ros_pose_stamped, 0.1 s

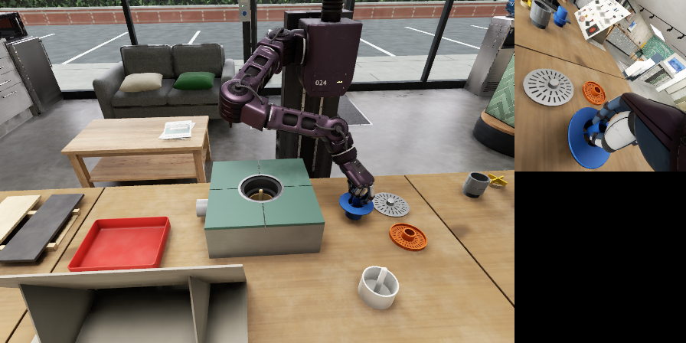R 455 7 64, 0 0 -100, 75 66 0, 13, tips 12 29 104, 20 52 104, 6 57 105, -9 36 47, -18 35 42. Base. Camera 1027 -313 567, -82 6 -57, 8 100 -1
pose: {position: {x: 0.4555, y: 0.0068, z: 0.0638}, orientation: {x: 0.414, y: 0.910, z: 0.002, w: 0.000}}
gripper: {position: 0.0127}
thumb: {thumb_x: 0.0121, thumb_y: 0.0294, thumb_z: 0.1039}
index: {index_x: 0.0199, index_y: 0.0520, index_z: 0.1041}
middle: {middle_x: 0.0059, middle_y: 0.0575, middle_z: 0.1049}
ring: {ring_x: -0.0089, ring_y: 0.0361, ring_z: 0.0466}
little: {little_x: -0.0183, little_y: 0.0348, little_z: 0.0425}
base: {forward: 0.0000, left: 0.0000, turn_left: 0.000}

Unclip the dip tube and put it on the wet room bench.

pose: {position: {x: 0.4557, y: 0.0068, z: 0.0614}, orientation: {x: 0.414, y: 0.910, z: 0.002, w: 0.000}}
gripper: {position: 0.0000}
thumb: {thumb_x: 0.0143, thumb_y: 0.0469, thumb_z: 0.0972}
index: {index_x: 0.0186, index_y: 0.0458, index_z: 0.1020}
middle: {middle_x: 0.0049, middle_y: 0.0471, middle_z: 0.1010}
ring: {ring_x: -0.0091, ring_y: 0.0363, ring_z: 0.0463}
little: {little_x: -0.0179, little_y: 0.0348, little_z: 0.0425}
base: {forward: 0.0000, left: -0.0002, turn_left: 0.000}
